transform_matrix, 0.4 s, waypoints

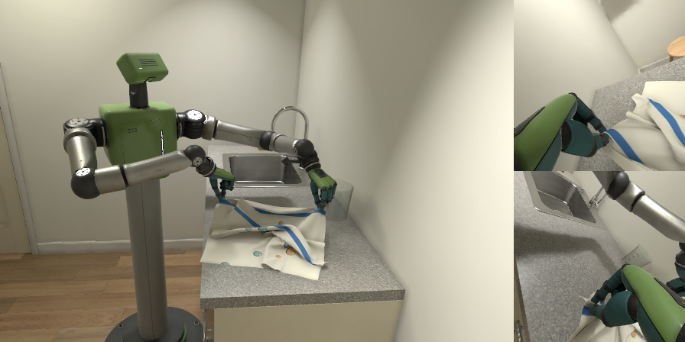R 425 189 146, 4 12 -99, -25 96 10, 0, tips 16 38 125, 19 51 126, 6 45 63, -10 43 56, -22 42 51. L 662 461 146, 14 3 -99, -99 -3 -15, 0, tips 15 -37 125, 17 -52 126, 7 -45 63, -10 -43 56, -22 -42 51. Camera 1493 -336 701, -79 50 -36, 52 86 4
right matrix: -0.969 -0.246 0.036 0.425 -0.240 0.964 0.117 0.189 -0.064 0.105 -0.992 0.146; gripper: 0.000; thumb: 0.016 0.038 0.125; index: 0.019 0.051 0.126; middle: 0.006 0.045 0.063; ring: -0.010 0.043 0.056; little: -0.022 0.042 0.051
left matrix: 0.037 -0.989 0.145 0.662 -0.999 -0.033 0.029 0.461 -0.024 -0.146 -0.989 0.146; gripper: 0.000; thumb: 0.015 -0.037 0.125; index: 0.017 -0.052 0.126; middle: 0.007 -0.045 0.063; ring: -0.010 -0.043 0.056; little: -0.022 -0.042 0.051

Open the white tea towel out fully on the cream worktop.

right matrix: -0.988 -0.132 0.084 0.476 -0.109 0.965 0.238 0.159 -0.112 0.226 -0.968 0.216; thumb: 0.017 0.053 0.120; index: 0.019 0.037 0.120; little: -0.021 0.041 0.051
left matrix: 0.066 -0.950 0.304 0.690 -0.997 -0.051 0.057 0.448 -0.039 -0.307 -0.951 0.217; thumb: 0.016 -0.051 0.120; index: 0.019 -0.037 0.119; middle: 0.007 -0.045 0.062; ring: -0.010 -0.044 0.056; little: -0.021 -0.041 0.052
